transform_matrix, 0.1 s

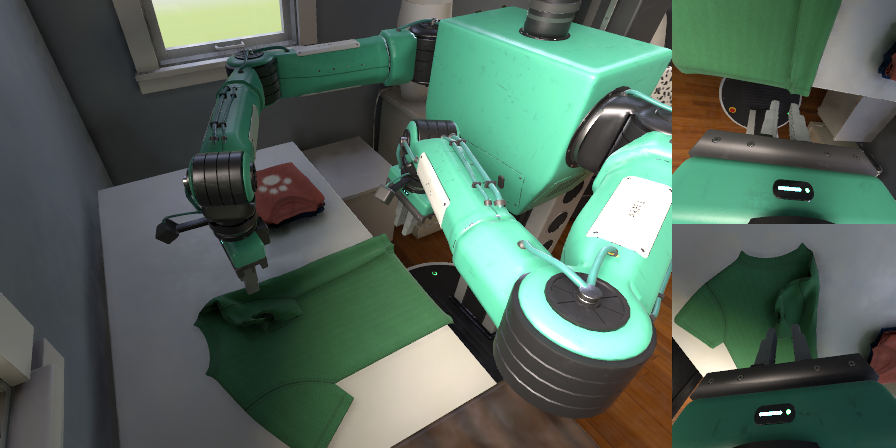R 631 -5 121, -1 0 -100, 1 -100 0, 23. L 306 2 106, -1 -16 -99, 0 -99 16, 16. Base. Camera 711 434 628, -37 -64 -67, -87 50 0
right matrix: 1.000 0.010 -0.007 0.631 0.010 -1.000 0.002 -0.005 -0.007 -0.002 -1.000 0.121; gripper: 0.023
left matrix: 1.000 0.005 -0.013 0.306 0.003 -0.986 -0.164 0.002 -0.013 0.164 -0.986 0.106; gripper: 0.016
base: 0.000 0.000 0.000

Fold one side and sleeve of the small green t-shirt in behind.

right matrix: 1.000 0.010 -0.004 0.626 0.010 -1.000 0.010 0.007 -0.004 -0.010 -1.000 0.104; gripper: 0.026
left matrix: 1.000 0.005 -0.012 0.306 0.003 -0.986 -0.166 0.002 -0.012 0.165 -0.986 0.106
